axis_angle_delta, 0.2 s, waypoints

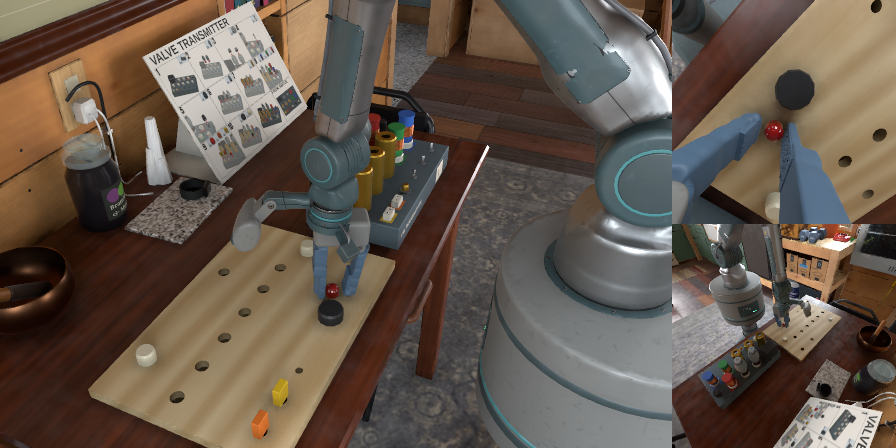R 419 126 31, 5 5 -100, 73 68 8, 29. Camera -32 693 696, 48 -64 -59, -80 -60 0

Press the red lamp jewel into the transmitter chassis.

position: 0.0 0.0 0.0; rotation: -1.00 -0.02 -0.02 0.6; gripper: 0.0
